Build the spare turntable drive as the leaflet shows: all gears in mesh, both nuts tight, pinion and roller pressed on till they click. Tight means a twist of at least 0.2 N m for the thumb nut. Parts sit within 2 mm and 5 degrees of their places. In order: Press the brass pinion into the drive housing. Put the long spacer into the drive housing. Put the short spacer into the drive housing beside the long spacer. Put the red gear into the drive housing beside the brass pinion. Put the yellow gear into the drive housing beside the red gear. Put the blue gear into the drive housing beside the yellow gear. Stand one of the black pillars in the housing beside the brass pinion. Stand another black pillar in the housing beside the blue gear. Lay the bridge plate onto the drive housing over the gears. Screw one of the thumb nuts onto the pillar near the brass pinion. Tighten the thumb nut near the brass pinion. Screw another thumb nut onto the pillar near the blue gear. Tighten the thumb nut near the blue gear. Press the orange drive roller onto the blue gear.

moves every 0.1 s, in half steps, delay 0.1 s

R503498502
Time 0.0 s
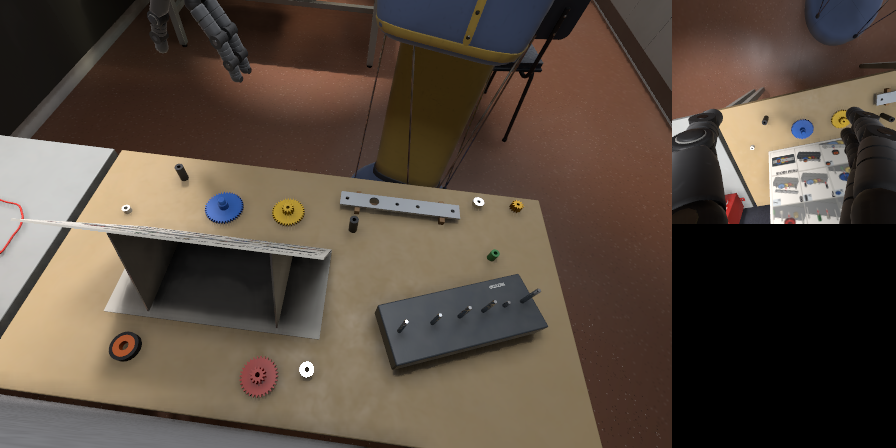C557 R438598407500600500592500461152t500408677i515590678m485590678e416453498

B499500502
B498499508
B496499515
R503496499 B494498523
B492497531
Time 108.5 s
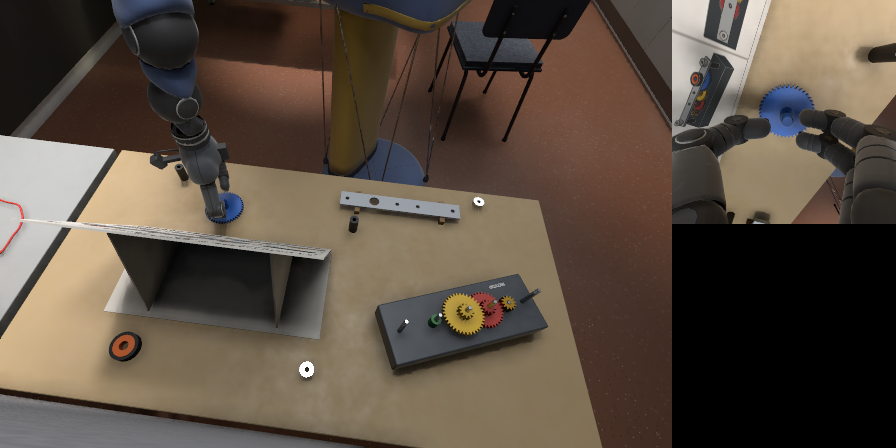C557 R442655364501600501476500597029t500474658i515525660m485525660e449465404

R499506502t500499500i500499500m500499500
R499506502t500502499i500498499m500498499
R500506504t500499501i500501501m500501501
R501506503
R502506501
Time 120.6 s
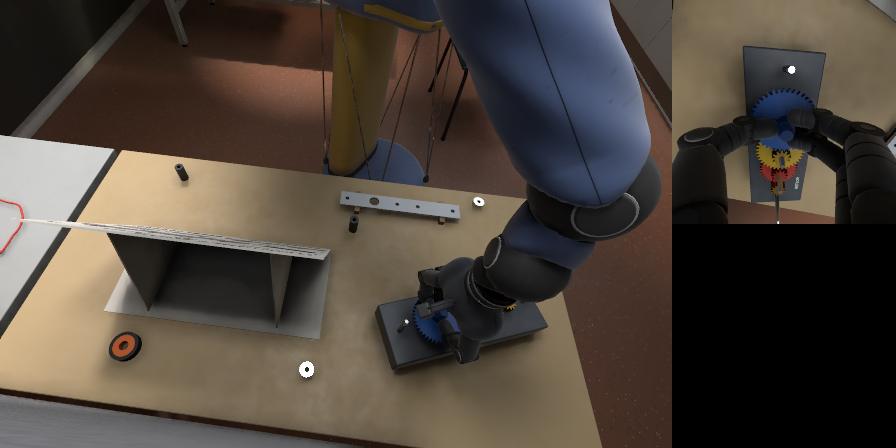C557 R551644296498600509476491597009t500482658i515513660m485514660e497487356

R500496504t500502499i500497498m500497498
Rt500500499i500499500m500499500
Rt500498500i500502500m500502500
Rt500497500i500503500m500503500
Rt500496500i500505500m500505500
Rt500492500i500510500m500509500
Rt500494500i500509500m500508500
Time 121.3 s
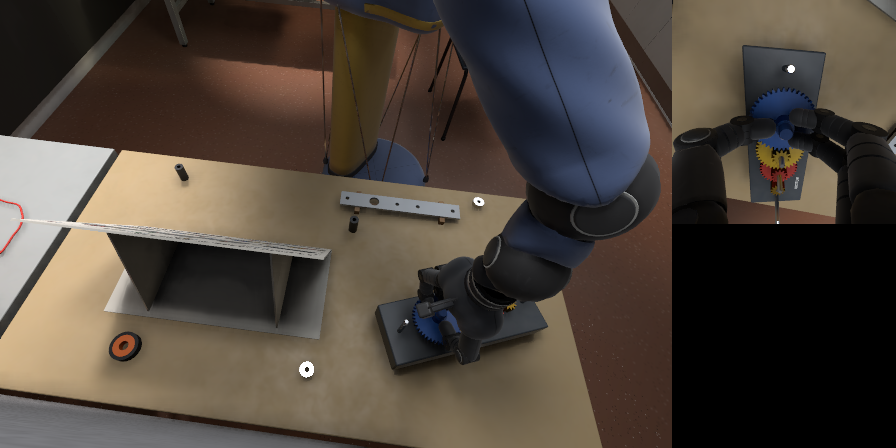C557 R551644297498600509476491597019t500477658i515518660m485519661e497487356

Rt500497500
hold
hold
hold
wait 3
R501486503
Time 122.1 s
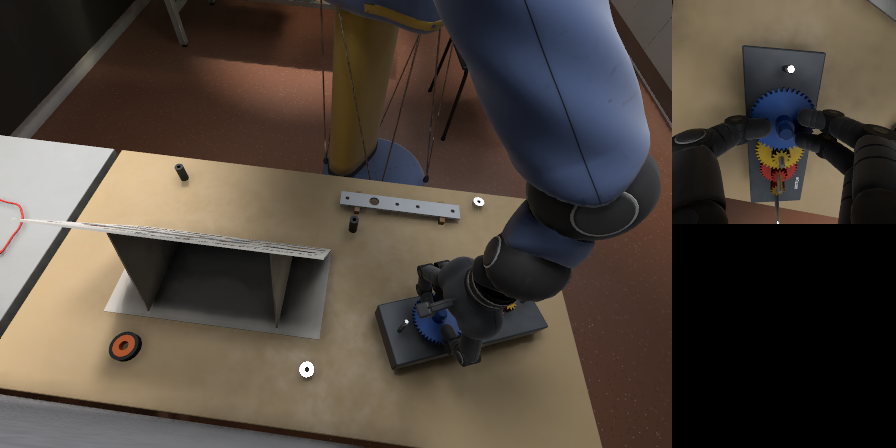C557 R551644296498600509476491597028t500474658i515525660m485524661e497487356

R501472503
R500458504
R499448506
R492440514
R485438526498500499500
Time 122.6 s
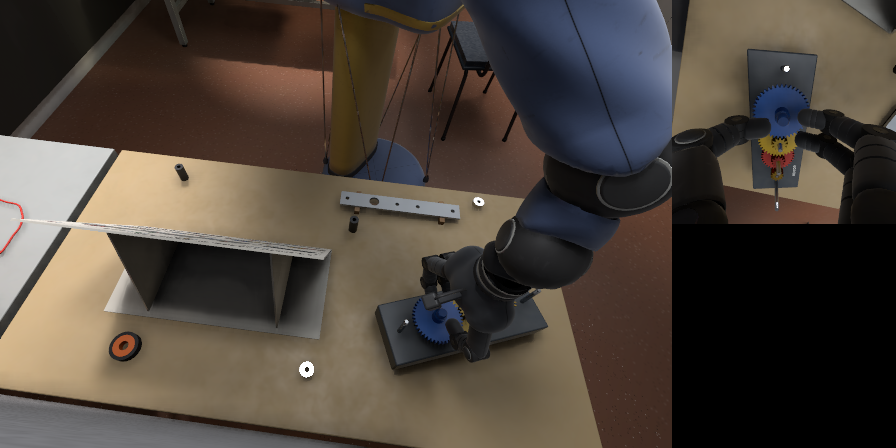C557 R550632298498600508476492597028t500474658i515525660m485524661e494480360

R470458547
R458484568497500501500
R454498579497500501500e452482535
R454500579497500501500e457478538
R455502578497500501500e460480537
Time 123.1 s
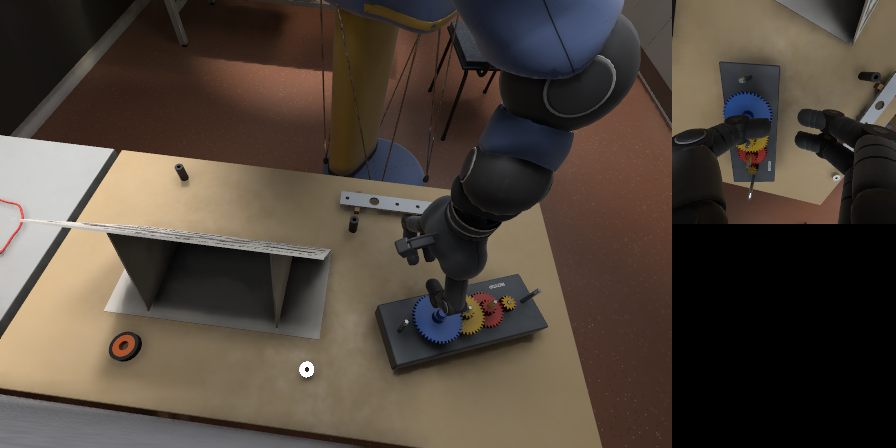C557 R539629316499600505476495597028t500474658i515525660m485524661e481471372

R455502578498500499500e462480538
R455506580498500499500e464480537
R455510580498500499500e468482535
R454514579498500499500
R452516578497500501500
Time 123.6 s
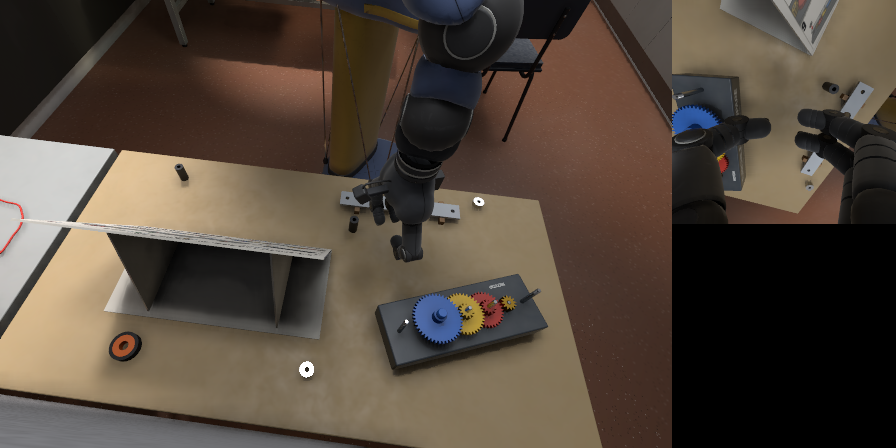C557 R526632337500600502476498597028t500474658i515525660m485524661e471464384

R456520576497500501500
R460528572498500499500
R466540559
R474550545
R485552526
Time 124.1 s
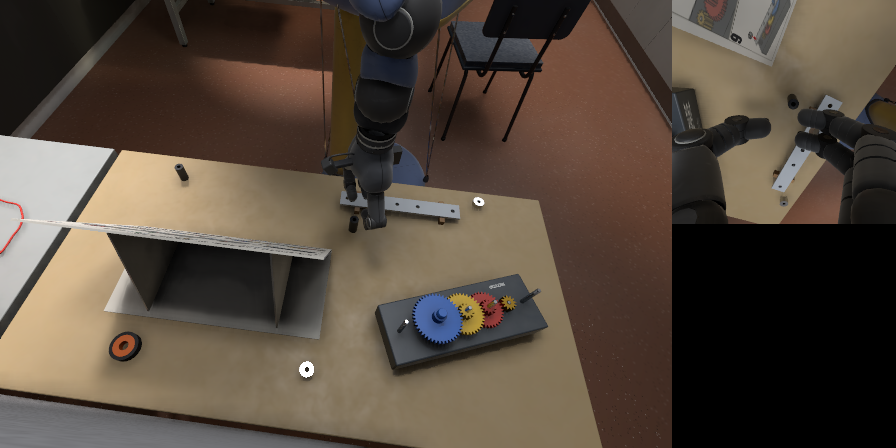C557 R517643352500600500476500597028t500474658i515525660m485524661e466465387

R494548510
R498536503
R499526502
hold
R500502504
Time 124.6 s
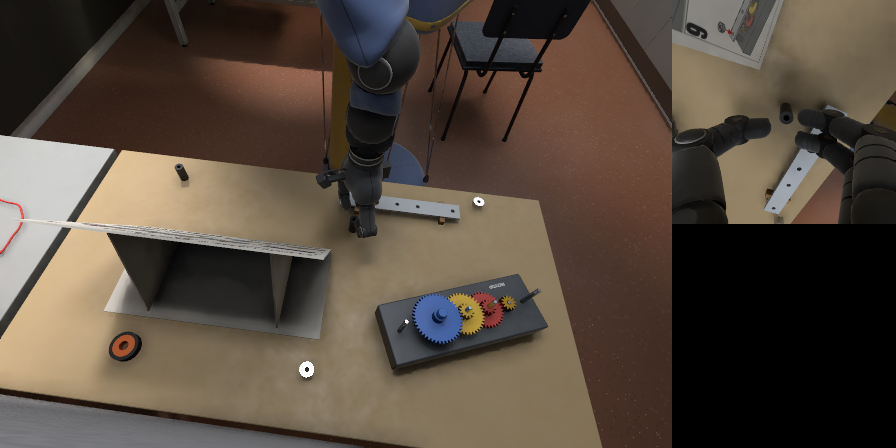C557 R517651352500600501476499597028t500474658i515525660m485524661e465472382

hold
hold
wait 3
R502496501
hold
hold
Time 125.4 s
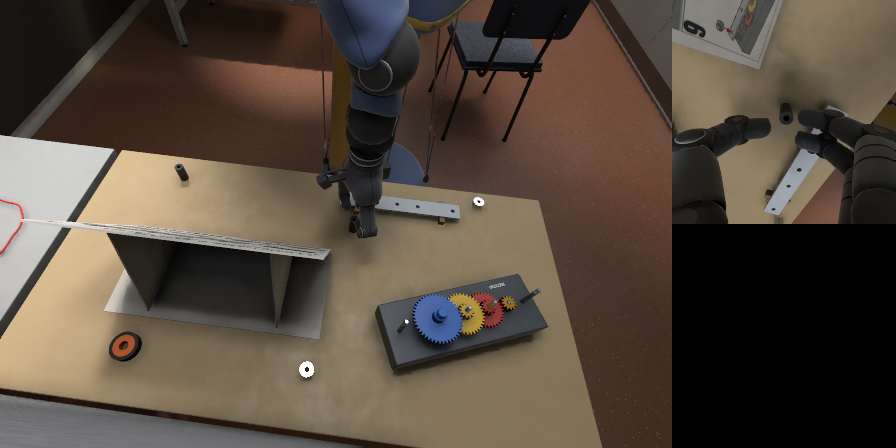C557 R517651352500600501476499597028t500474658i515525660m485524661e465473382

hold
R499500502t500502500i500499500m500499499
R499504502t500504499i500497499m500497499
R501506503t500502500i500499500m500499500
R499506502t500503499i500498499m500498499
R499506502t500504499i500497499m500496499
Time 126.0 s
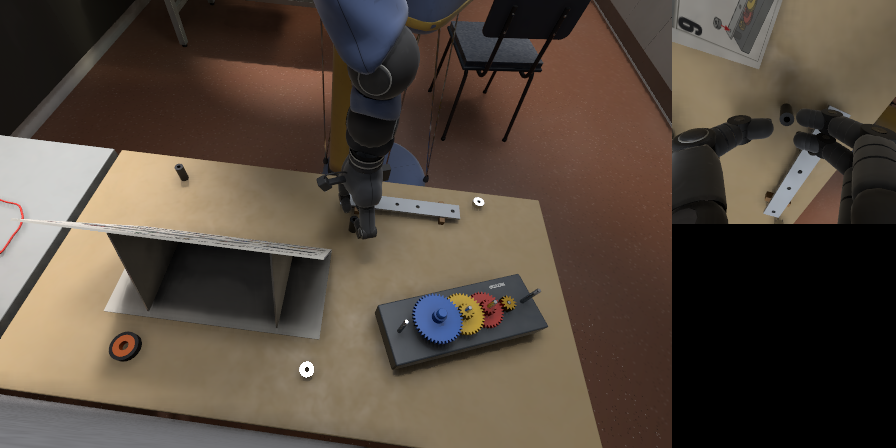C557 R517653352500600501476499597024t500476658i515523660m485523660e465474381

R499508502t500505498i500496498m500495498
R499508502t500499501i500500501m500500501
R501508503t500500501i500499500m500499500
R501506503t500497502i500501501m500502501
R499506502t500499501
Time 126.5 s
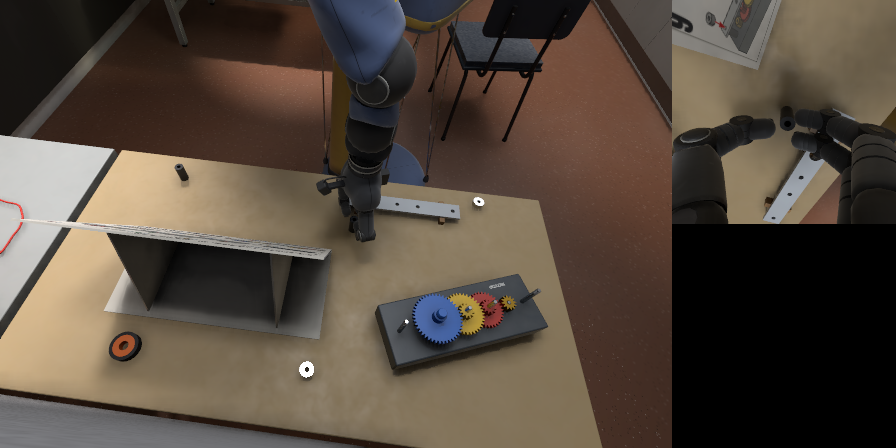C557 R517656352500600501476499597020t500478658i515521659m485520659e465477379

R498506503
R498506503
R499506502
R501506503
R501506503
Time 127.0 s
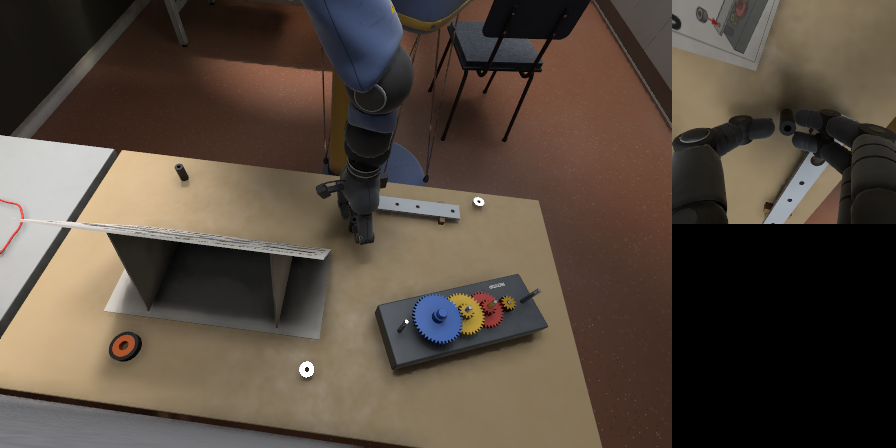C557 R517658352500600501476499597021t500478659i515521659m485521660e465479378

hold
R501500503
R500500504
R500502504
hold
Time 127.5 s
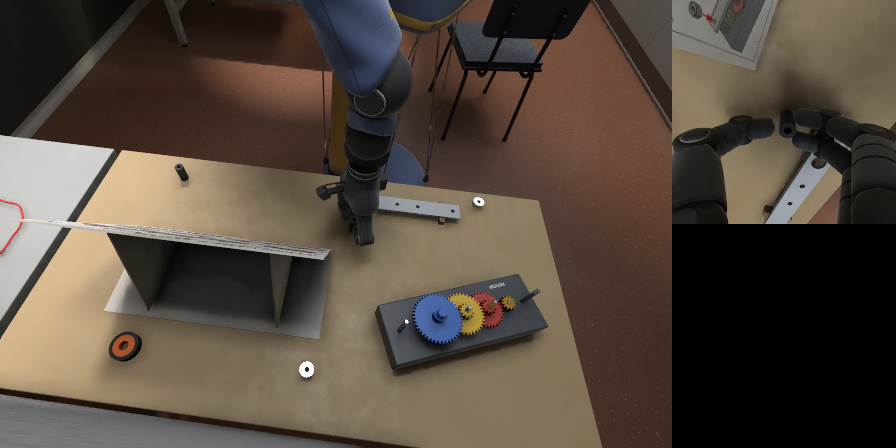C557 R517660352500600501476499597021t500478659i515521659m485521660e464480378

hold
R501496503
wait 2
Rt500505500i500497501m500496501
Ri500496501
Rt500505500i500495500m500495500
Rt500503500i500495500m500495500
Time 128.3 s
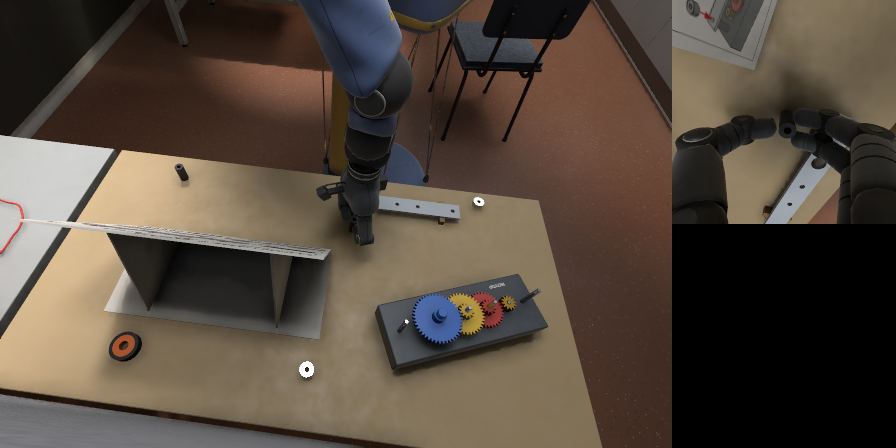C557 R517660352500600501476499597014t500482659i515518660m485518660e465480378

Rt500503500i500495500m500495500
Rt500503500i500495500m500495500
Rt500499499i500499499m500499499
Rt500501498i500499498m500499498
Rt500502498i500498498m500498498
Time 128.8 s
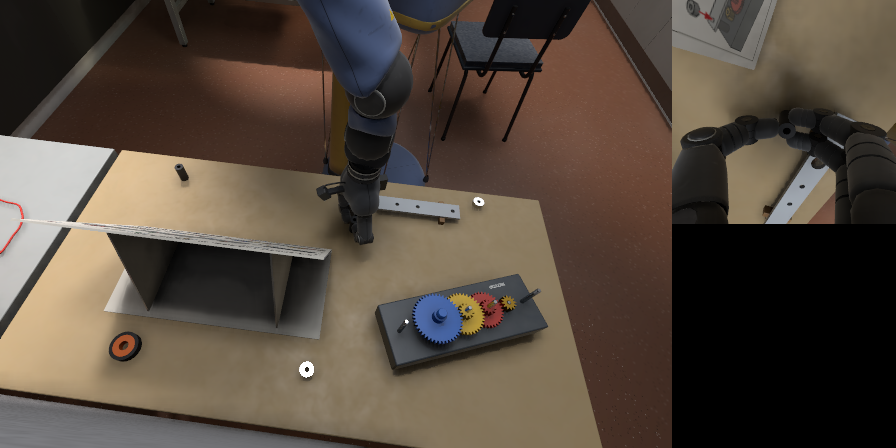C557 R517660352500600501476499597009t500483659i515514660m485514660e464480378

hold
Rt500503499
hold
Ri500497499m500497499
hold
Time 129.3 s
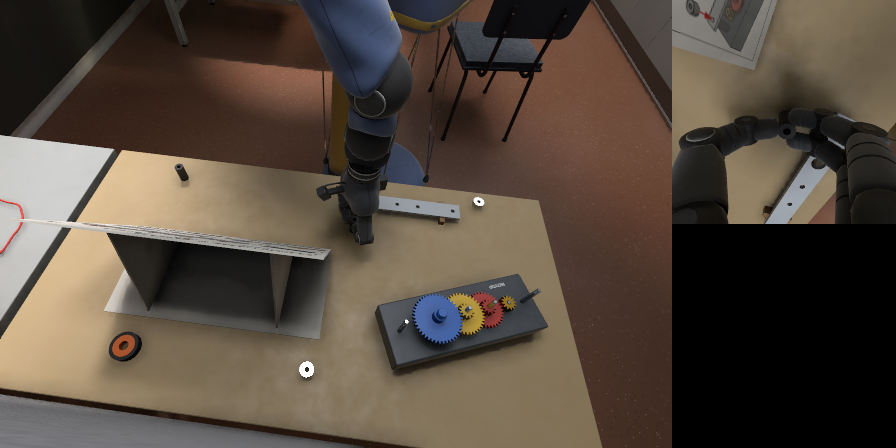C557 R517660352500600501476499597008t500484658i515514660m485514660e465480378

hold
hold
hold
hold
R498486503
R498474503
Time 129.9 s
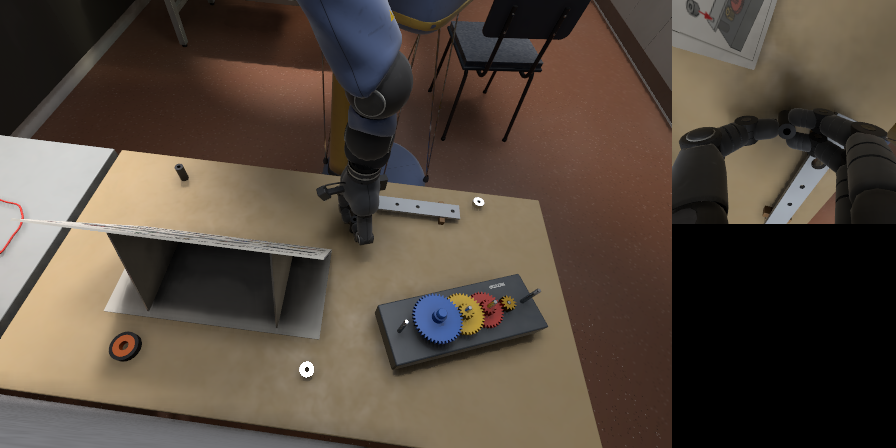C557 R517658352500600501476499597008t500484658i515514660m485514660e465479378

R500460504
R501450503
R503436499
R506426497
R517422491
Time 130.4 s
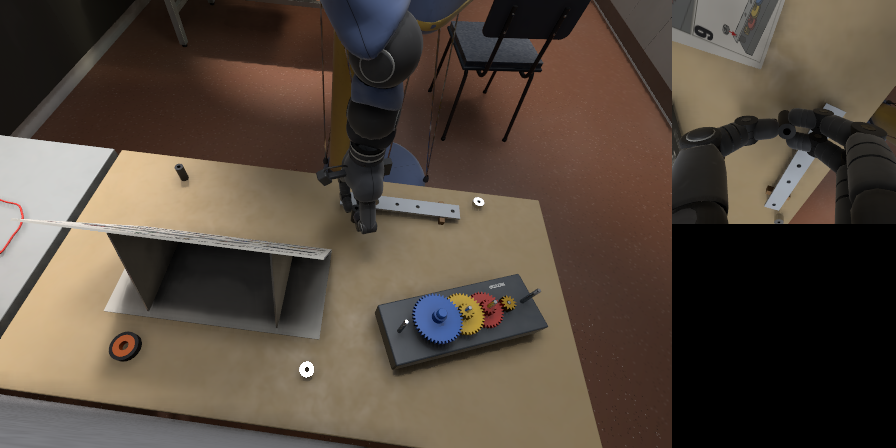C557 R518643352500600500476500597008t500484658i515514660m485514660e465467386

R532426481502500501500e516462516
R548440473e521482496
R560458465e521502480
R567474460e522520466
R573482459e527530458
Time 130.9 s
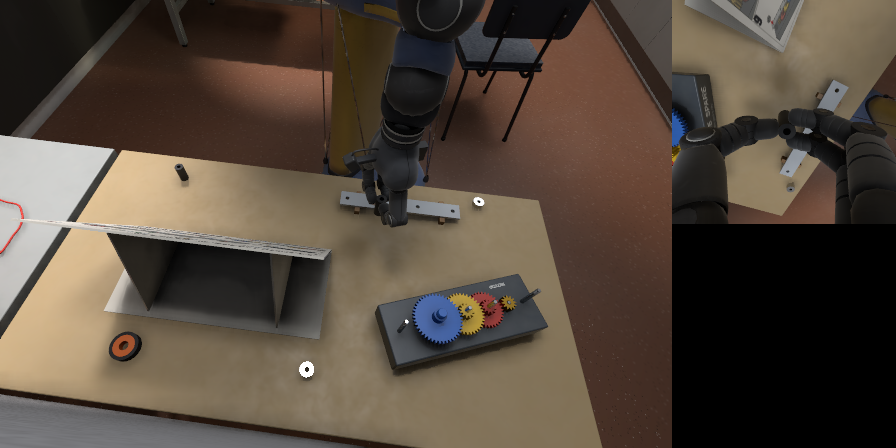C557 R531631344499600501476499597007t500484658i515514660m485513660e471462385

R577486459502500501500e530534453
R580486461e531536451
R580486461e534532453
R575486463
R571486462
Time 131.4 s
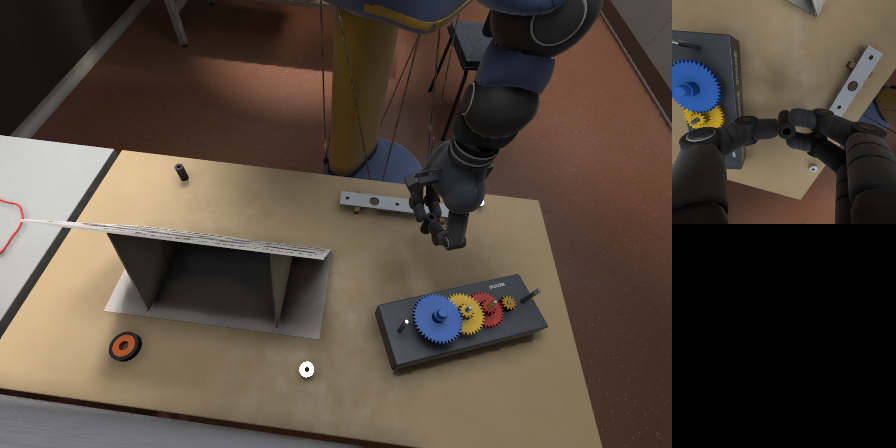C557 R552628332499600502476497597007t500484658i515514660m485513660e481470373

R571484462501500498500
R573484459e553520461
R575486458e562514462
R576488461e565512464
R573488462e568510468
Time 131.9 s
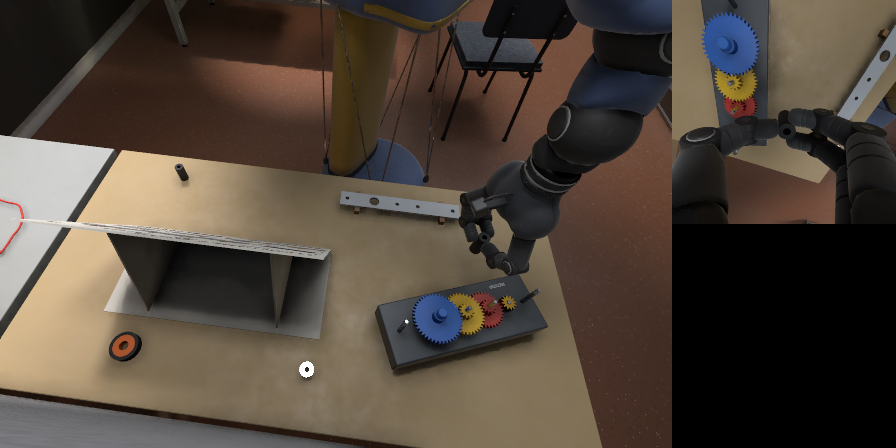C557 R572625321499600503476496597007t500484658i515514660m485513660e496473363

R574486460
R574486460501500498500
R571488462
R563494467
R547508474
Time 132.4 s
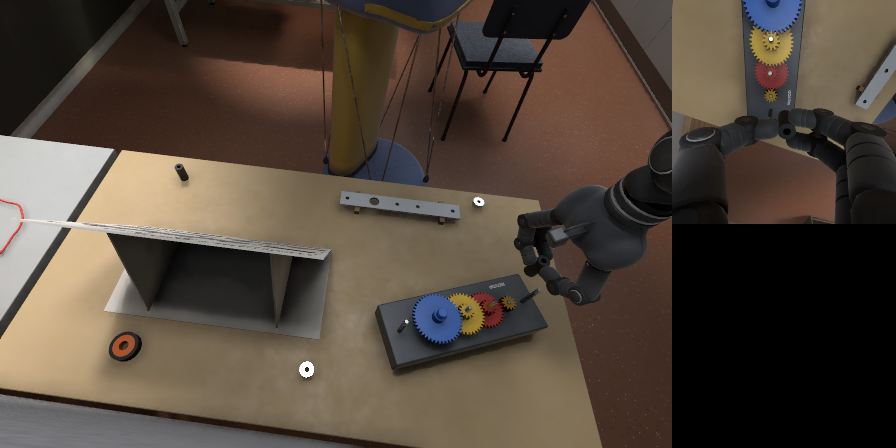C557 R593623309499600504476495597007t500484658i515514660m485513660e516473357

R531524483
R514528492
R504520498
R500510504
hold
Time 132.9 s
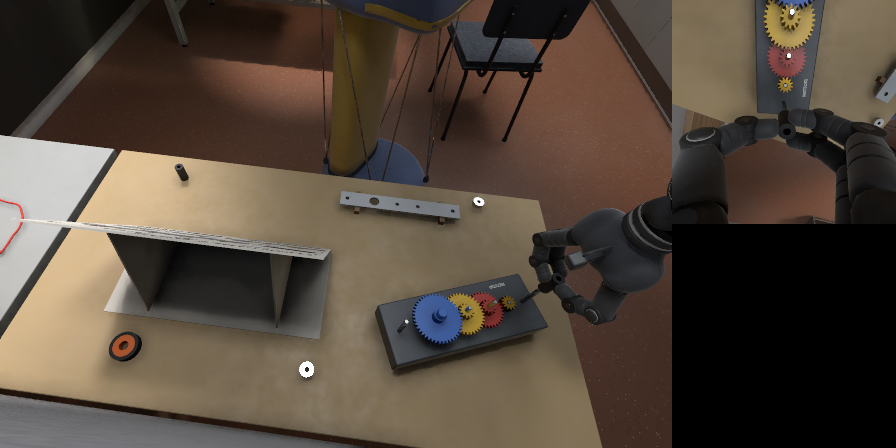C557 R596629307499600504476496597007t500484658i515514660m485513660e522477354

R500496504
hold
hold
R499500502
R499502502
R501504503502500501500
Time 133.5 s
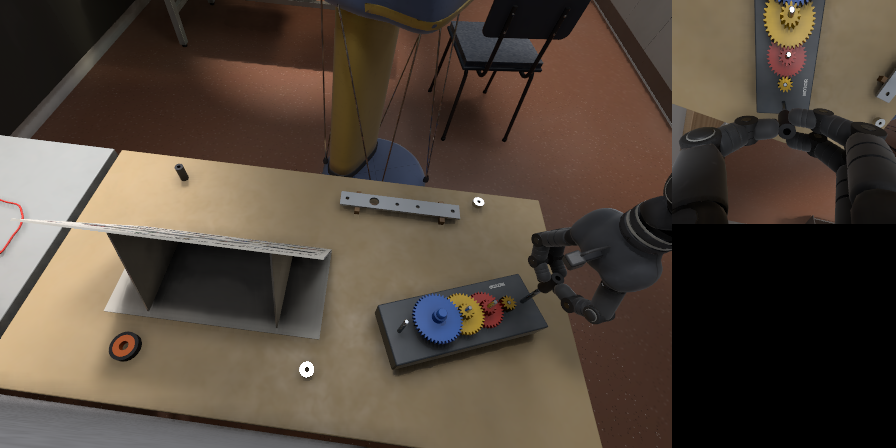C557 R596630307499600504476496597007t500484658i515514660m485513660e522477354

R501506503
R501506503
R498502503
R498500503
hold
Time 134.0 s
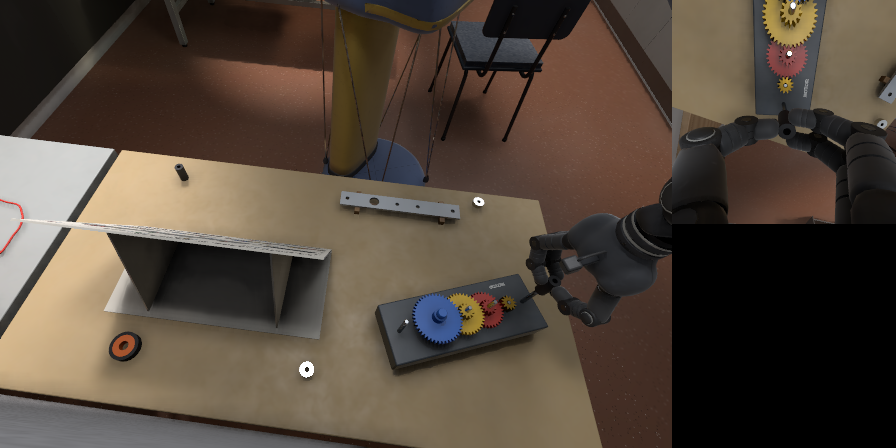C557 R596632307499600505476495597007t500484658i515514660m485513660e523478353

hold
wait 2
R501496505
hold
hold
R501498503
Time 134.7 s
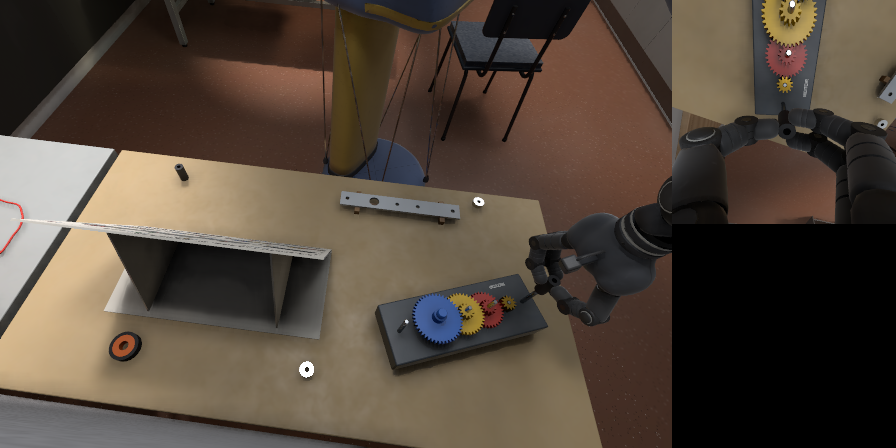C557 R596632307499600505476495597007t500484658i515514660m485513660e523478353

R501500503
R499502502
R499502502
R499502502
R498502503
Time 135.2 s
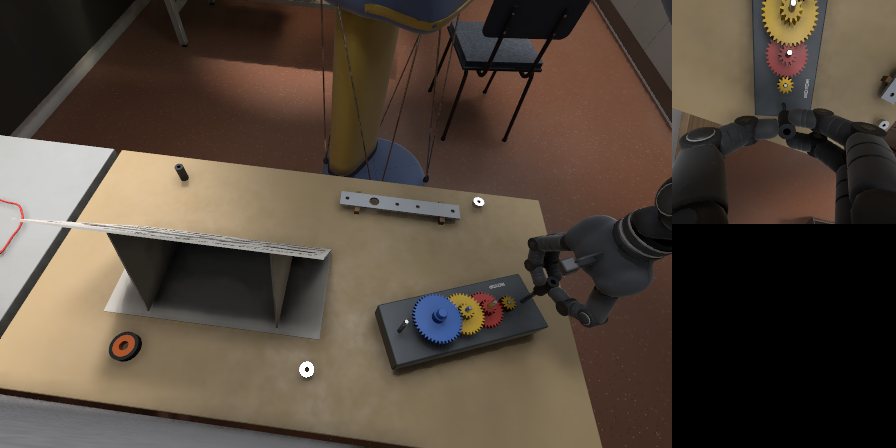C557 R596633307499600505476495597007t500484658i515514660m485513660e523479353

R500504504
R500506504
R500506504
R501506503
R501508503
